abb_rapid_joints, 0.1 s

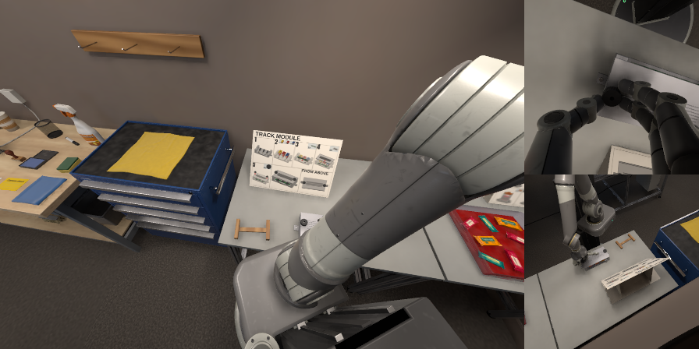R joints 87 10 16 140 -15 35 -152, 163 -320 85, 0 0 -100, 24 97 0, 21, tips 0 -23 177, 30 18 178, 0 21 179, -30 124 157. Torso joints 774. Base. Camera 12 130 787, 59 -21 -78, -34 -94 0
MoveAbsJ [87.4,10.4,16.0,140.1,-14.7,35.0,-152.0], vmax, fine, tool0;
g_MoveTo 20.9;
Set_thumb [0.0,-23.2,176.6];
Set_index [30.3,18.2,178.0];
Set_middle [0.0,20.9,179.3];
Set_ring [-30.3,124.5,156.7];
Set_torso [773.7];
Set_base [0.0,0.0,0.0];

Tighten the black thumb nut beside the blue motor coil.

MoveAbsJ [86.3,10.4,14.5,140.0,-14.1,35.0,-144.9], vmax, fine, tool0;
g_MoveTo 5.9;
Set_thumb [0.0,-14.2,171.6];
Set_index [30.3,15.2,175.0];
Set_middle [0.0,12.9,174.3];
Set_ring [-30.3,119.5,160.7];
